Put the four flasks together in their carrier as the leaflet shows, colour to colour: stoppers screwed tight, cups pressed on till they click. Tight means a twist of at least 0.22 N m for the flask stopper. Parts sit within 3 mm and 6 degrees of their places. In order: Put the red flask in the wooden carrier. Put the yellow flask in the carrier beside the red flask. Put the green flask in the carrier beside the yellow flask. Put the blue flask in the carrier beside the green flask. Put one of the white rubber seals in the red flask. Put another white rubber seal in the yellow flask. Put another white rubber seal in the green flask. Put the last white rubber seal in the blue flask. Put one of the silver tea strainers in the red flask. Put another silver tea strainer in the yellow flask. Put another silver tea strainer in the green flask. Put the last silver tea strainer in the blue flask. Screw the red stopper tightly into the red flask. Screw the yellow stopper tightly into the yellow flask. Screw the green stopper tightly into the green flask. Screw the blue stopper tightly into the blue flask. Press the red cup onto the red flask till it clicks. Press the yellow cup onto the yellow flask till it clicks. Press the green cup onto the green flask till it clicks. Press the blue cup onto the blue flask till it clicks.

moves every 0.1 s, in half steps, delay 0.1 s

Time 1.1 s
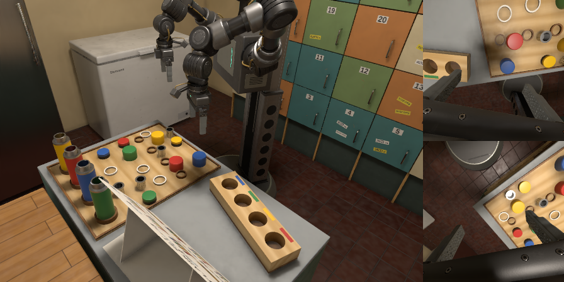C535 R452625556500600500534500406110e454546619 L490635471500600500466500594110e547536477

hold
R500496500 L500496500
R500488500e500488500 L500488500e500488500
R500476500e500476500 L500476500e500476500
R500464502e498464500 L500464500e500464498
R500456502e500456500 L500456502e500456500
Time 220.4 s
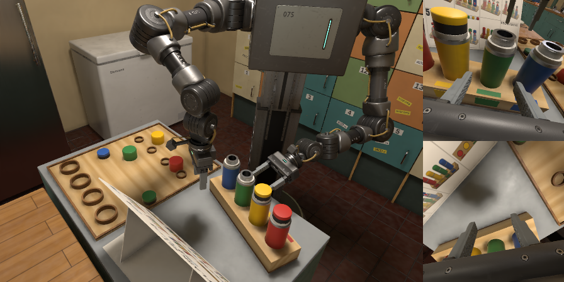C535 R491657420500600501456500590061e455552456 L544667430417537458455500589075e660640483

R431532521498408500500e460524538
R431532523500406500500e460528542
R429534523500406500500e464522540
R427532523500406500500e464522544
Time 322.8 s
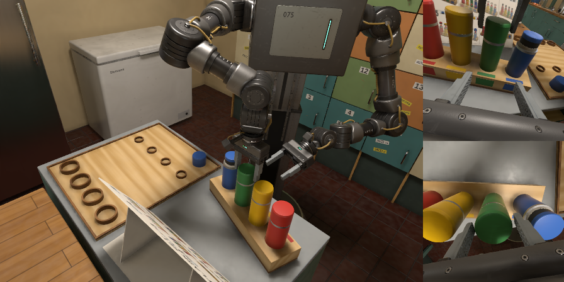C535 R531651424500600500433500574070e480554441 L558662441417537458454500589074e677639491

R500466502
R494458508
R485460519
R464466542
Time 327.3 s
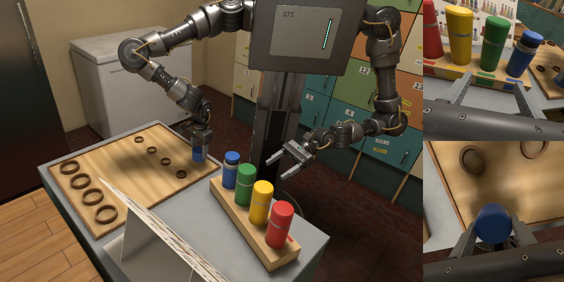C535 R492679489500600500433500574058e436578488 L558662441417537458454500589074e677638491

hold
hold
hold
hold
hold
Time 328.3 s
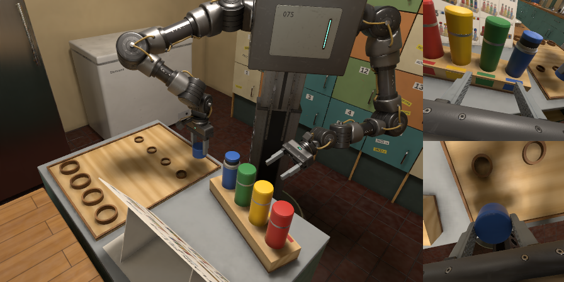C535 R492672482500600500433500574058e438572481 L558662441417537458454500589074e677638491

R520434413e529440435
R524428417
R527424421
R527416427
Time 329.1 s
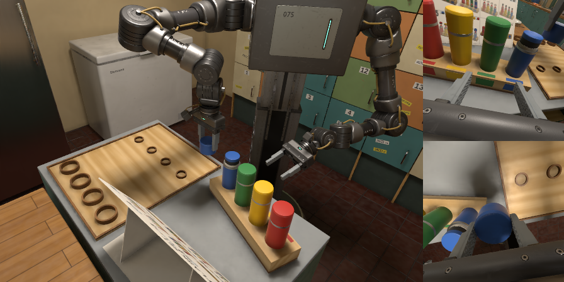C535 R502643453500600500433500574058e449547462 L558662441417537458454500589074e677638491

R578468459e577468435
R581496469e575498439
R571510475
R547520486
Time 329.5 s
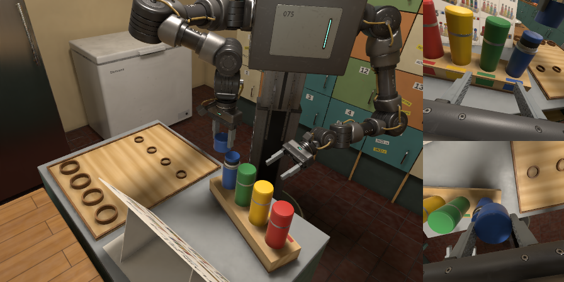C535 R516637445500600500433500574058e463544450 L559662441417537458454500589074e677639491

R528520493
R512514499
hold
R502502500
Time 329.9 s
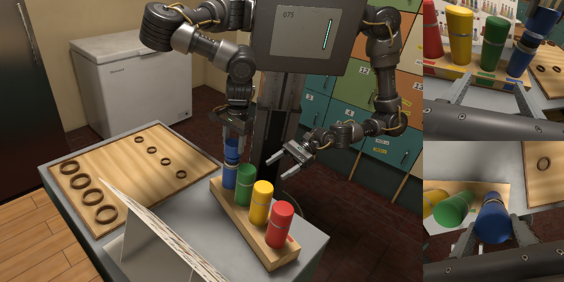C535 R521641444500600500433500574058e467546448 L558662441417537458454500589074e677639491

hold
hold
R498508500
R498518500
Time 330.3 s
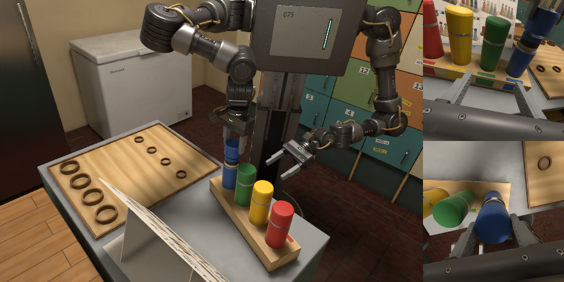C535 R522641444500600500433500574058e467547448 L558662441417537458454500589074e677639491

R498528500
R500532500
R500532500
R500530500
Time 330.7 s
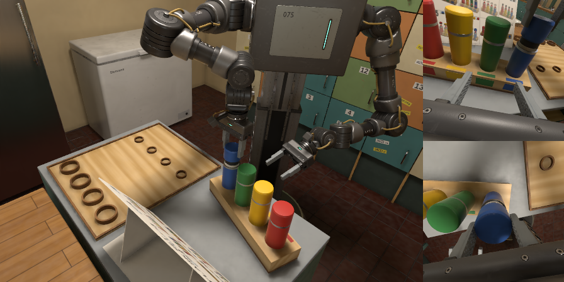C535 R521646444500600500433500574058e467552447 L558662441417537458454500589074e677639491

R500526502
R500524500
R500520500
R500518500
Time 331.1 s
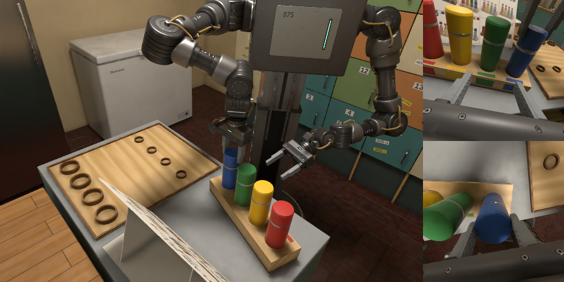C535 R521651444500600500433500574058e467555447 L558662441417537458454500589074e677639491

R500518500
hold
R498508498
R498498500
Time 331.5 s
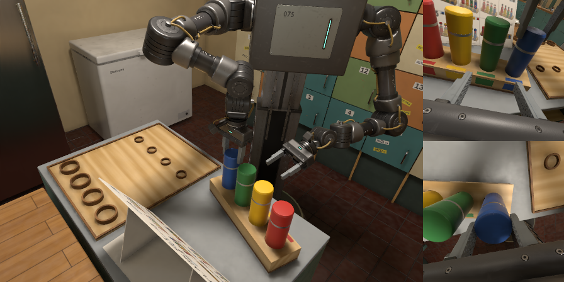C535 R521651444500600500433500574058e467555447 L559662442417537458454500589074e677639491

R498490500
R500482500
R502482500
hold
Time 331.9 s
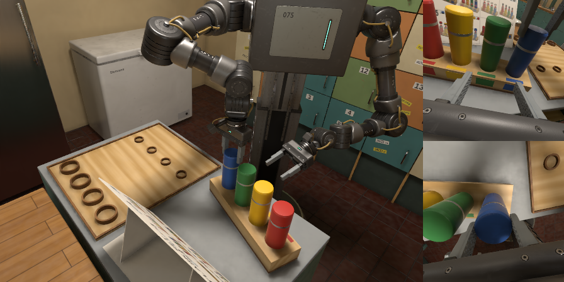C535 R521649444500600500433500574058e467554448 L558662441417538458454500589074e677639491

hold
R500498500
hold
hold
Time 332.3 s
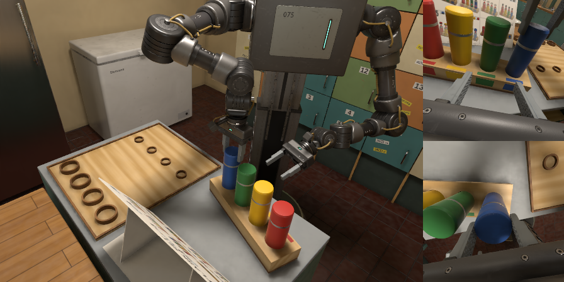C535 R521649444500600500433500574058e467554447 L558662441417537458454500589074e677639491

hold
R500504500
R500510500
R500512500
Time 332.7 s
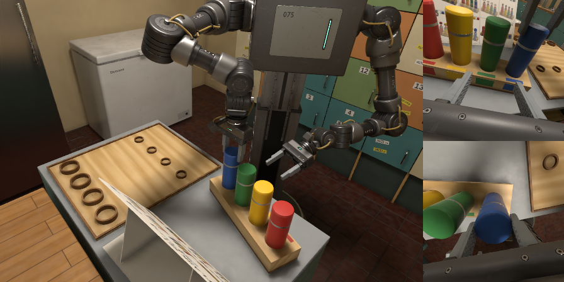C535 R521650444500600500433500574058e467554448 L558662441417537458454500589074e677639491

R500510500500498500514e504500498
R500504500500498502512
hold
R500500502500500500500
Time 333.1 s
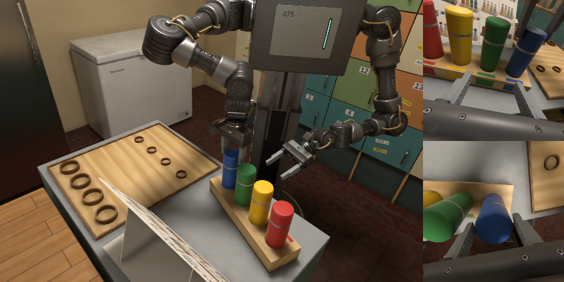C535 R521651444499600500432499573070e468554447 L558662441417537458454500589074e677638491

R500498500
R500482500
R500460500
R500438500
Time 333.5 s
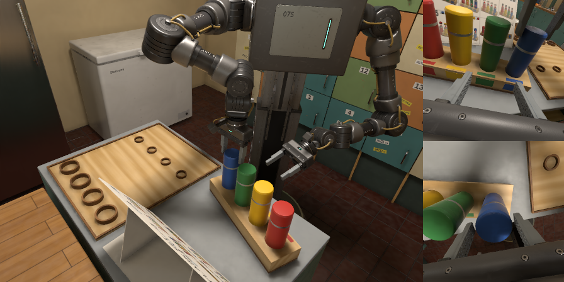C535 R521649444500600500432500573070e468554447 L558662441417538458454500589074e677638491

R500428500
R500438500
R500456502e506450502
R500478502
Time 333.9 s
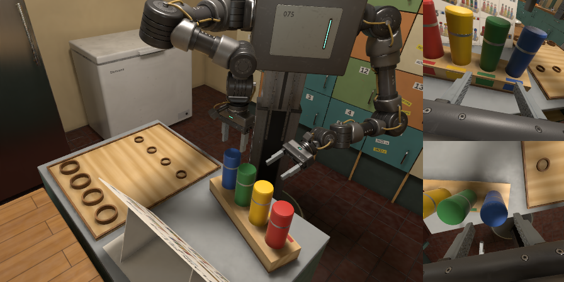C535 R521636444500600500432500574070e467542448 L558662441417537458454500589074e677638491

hold
hold
R500500500
hold
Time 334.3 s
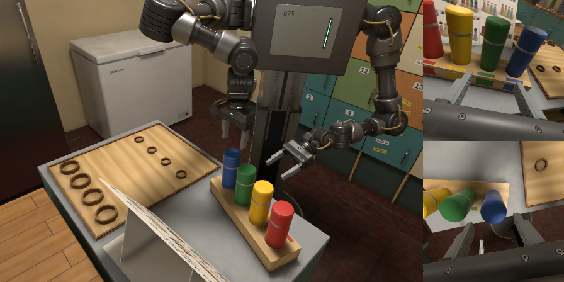C535 R521635444500600500432500573070e467540448 L558662441417537458454500589074e677638491

hold
hold
hold
hold
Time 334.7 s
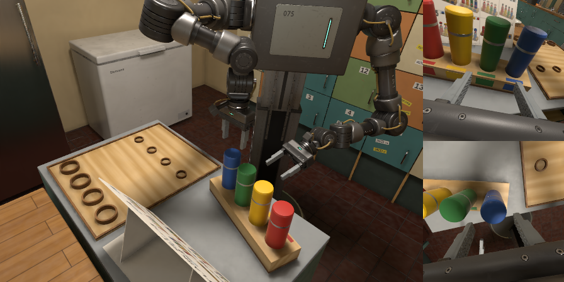C535 R521635444500600500432500573070e467540448 L558662441417537458454500589074e677638491

hold
hold
hold
hold
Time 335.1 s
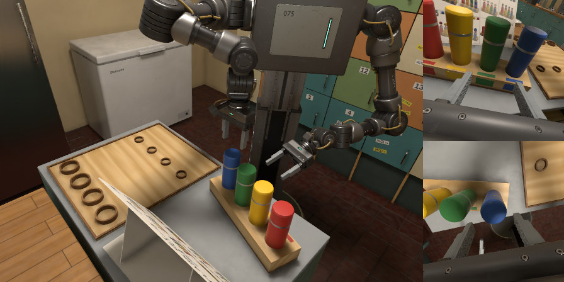C535 R521635444500600500432500573070e467540448 L558662441417537458454500589074e677638491

done
